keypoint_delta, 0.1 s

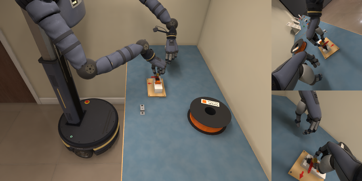R 141 643 815, 0 100 0, 100 0 4, 4, tips 9 33 124, 20 59 125, 6 45 70, -10 41 63, -22 40 57. L 211 627 937, 0 100 0, 2 0 100, 26, tips 15 -27 125, 24 -67 126, 7 -68 125, -10 -40 66, -22 -39 59. Base. Camera 729, 1 69 72, 100 -1 0

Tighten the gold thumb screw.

R500500500504500500495500500t508509497i498492497m500500499r500500500l500500500 L500500500t500501500i500500500m500500500r500500500l500500500 B500500500
